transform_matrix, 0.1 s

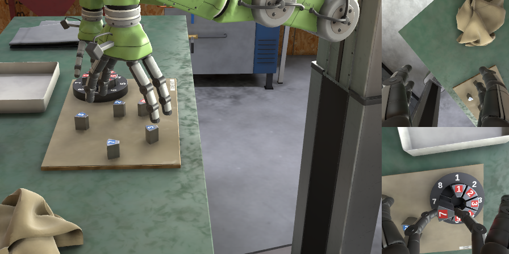R 542 -378 108, 10 -4 -99, -35 -94 0, 126, tips 18 -98 131, 18 104 128, -18 23 148, -18 -23 147. L 565 300 301, 0 0 -100, 64 -77 0, 126, tips 18 74 147, 18 -74 147, -18 -74 147, -18 74 147. Base. Camera 737 1212 739, -27 -84 -47, -95 30 1
right matrix: 0.932 -0.349 0.097 0.542 -0.347 -0.937 -0.036 -0.378 0.104 0.000 -0.995 0.108; gripper: 0.126; thumb: 0.018 -0.098 0.131; index: 0.018 0.104 0.128; middle: -0.018 0.023 0.148; ring: -0.018 -0.023 0.147
left matrix: 0.772 0.635 -0.001 0.565 0.635 -0.772 0.000 0.300 -0.001 -0.001 -1.000 0.301; gripper: 0.126; thumb: 0.018 0.074 0.147; index: 0.018 -0.074 0.147; middle: -0.018 -0.074 0.147; ring: -0.018 0.074 0.147
base: 0.000 0.000 0.000

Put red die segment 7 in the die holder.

right matrix: 0.935 -0.341 0.097 0.542 -0.339 -0.940 -0.035 -0.376 0.103 0.000 -0.995 0.101; index: 0.018 0.104 0.129; middle: -0.018 0.005 0.142; ring: -0.018 -0.005 0.142
left matrix: 0.772 0.635 -0.001 0.564 0.635 -0.772 -0.001 0.300 -0.002 0.000 -1.000 0.301
